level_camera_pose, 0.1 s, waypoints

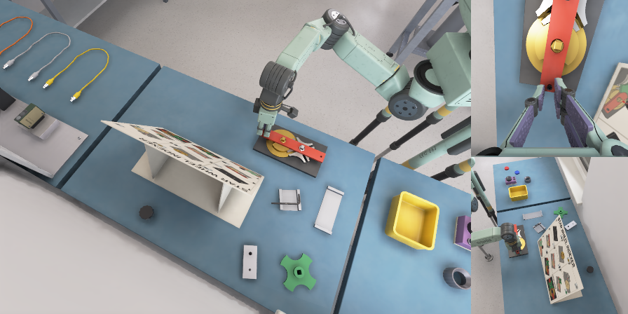R 114 714 423, 0 100 -1, -29 -1 -96, 17. Base. Camera 776, 2 92 40, 100 -2 0
R528679356500600499471499404017 B500500500

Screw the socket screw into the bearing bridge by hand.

R528679355501600500537499407017
